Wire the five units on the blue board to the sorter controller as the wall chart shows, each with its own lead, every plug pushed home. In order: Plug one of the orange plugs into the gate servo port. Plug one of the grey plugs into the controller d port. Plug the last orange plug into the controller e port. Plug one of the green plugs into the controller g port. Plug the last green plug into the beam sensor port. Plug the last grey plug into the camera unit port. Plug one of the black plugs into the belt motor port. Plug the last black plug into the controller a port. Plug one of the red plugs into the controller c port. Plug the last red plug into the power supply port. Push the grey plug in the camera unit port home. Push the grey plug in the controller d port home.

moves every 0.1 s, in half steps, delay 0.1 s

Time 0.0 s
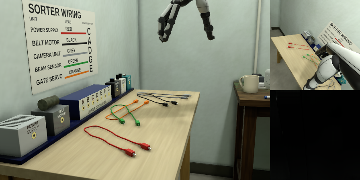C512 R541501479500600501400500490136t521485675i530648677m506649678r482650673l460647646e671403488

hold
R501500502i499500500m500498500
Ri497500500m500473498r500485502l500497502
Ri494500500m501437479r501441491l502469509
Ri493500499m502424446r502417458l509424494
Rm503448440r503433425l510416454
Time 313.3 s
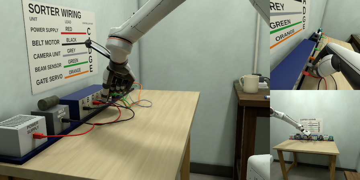C512 R465560507463592512530500595000t521552676i522582678m509562604r486558591l469556582e555457407

R503498497t500499500i500503500l501499502
Rt500501500i500500501
R506492498i500499500
R510484497
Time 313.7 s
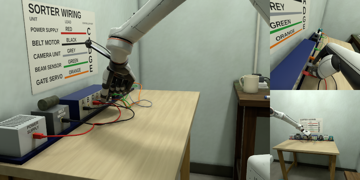C512 R465560506462592512530500595005t521548677i522586678m509562605r486558593l470555585e555457407

R511478495
R511474495
R507482496
hold
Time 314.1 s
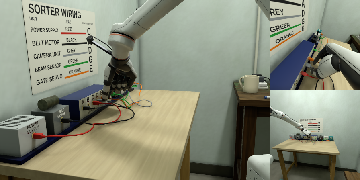C512 R467557506462592512530500595003t522548676i522584678m509562605r486558593l470555585e557455405

hold
hold
hold
R512484497t500494500i499507500
R524468496t500488500i499512500
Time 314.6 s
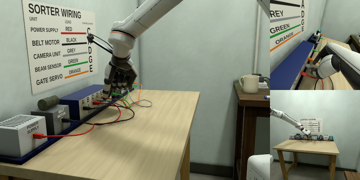C512 R467556506462592512530500595003t522548676i522584678m509562605r486558593l470555585e558455405

R544452492499500496500t500486500i499514500
R559444490498500494500t500491500
R568442492498500492500
R575444492498500492500
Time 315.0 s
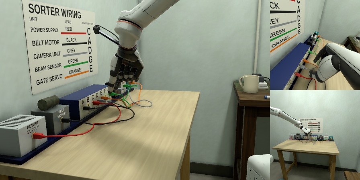C512 R476547505464593512530499595024t521534677i521598678m509562605r486558593l470555585e565450401

R575450494496500493500
R575454494496500493500
R567460494498500492500
R552470494498500494500
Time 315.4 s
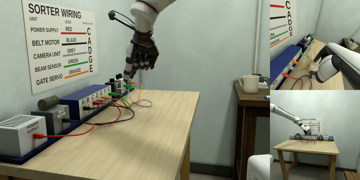C512 R492536503469594510530500595026t521534676i521599678m509562605r486558593l470555585e576445394

R536482494
R522490498
R510494499
hold
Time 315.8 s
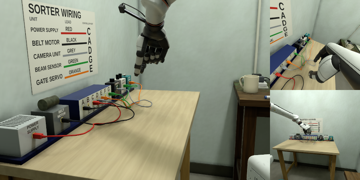C512 R501532503471595510530499595026t521534676i521599678m509562605r486558593l470555585e581443390

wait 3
R499498498
hold
R499500498
hold
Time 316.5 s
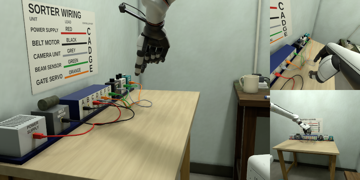C512 R501531503471595510530500595026t521534676i521599678m509562605r486558593l470555585e581443390

hold
hold
hold
hold
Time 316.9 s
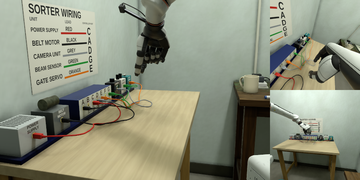C512 R501532503471595510530500595026t521534676i521599678m509562605r486558593l470555585e581443390

hold
hold
hold
hold
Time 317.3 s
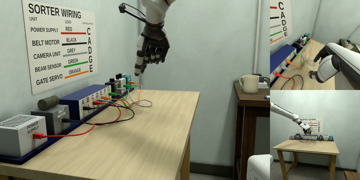C512 R501532503471595510530500595026t521534676i521599678m509562605r486558593l470555585e581443390

done
